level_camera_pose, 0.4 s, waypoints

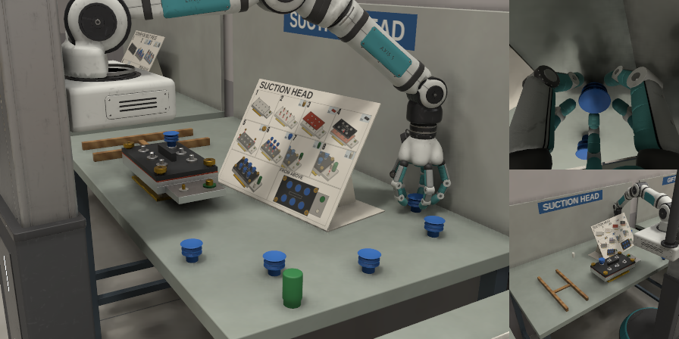R 381 491 1285, 0 100 0, 69 0 -73, 56, tips 0 -36 146, 34 -11 146, 21 29 146, -21 29 146, -35 -11 146. Base. Camera 526, 0 31 95, 100 0 0
R595623571500600500569500427056t500500500i500500500m500500500r500500500l500500500 B500500500

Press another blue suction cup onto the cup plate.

R595623571500600500569500428049t500504500i496502500m497497500r503496500l504501500
